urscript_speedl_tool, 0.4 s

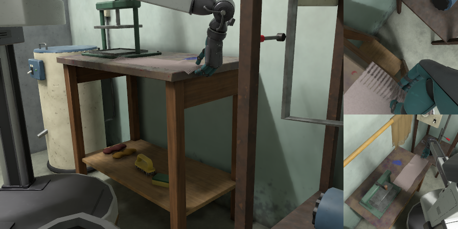R 102 175 1222, -58 50 64, 34 86 -37, 23, tips 15 28 122, 21 66 123, 4 67 123, -13 64 119, -28 65 108. Camera 978, -1 28 96, 100 3 0

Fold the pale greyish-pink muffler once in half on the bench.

speedl(in_tool([0.003, -0.013, -0.015, 0.00, 0.00, 0.00]), a=5)
rq_move(223)
set_thumb([-0.002, 0.008, 0.000])
set_index([0.000, -0.007, 0.000])
set_middle([-0.001, -0.011, -0.001])
set_ring([0.000, 0.001, 0.003])
set_little([0.000, 0.002, 0.000])
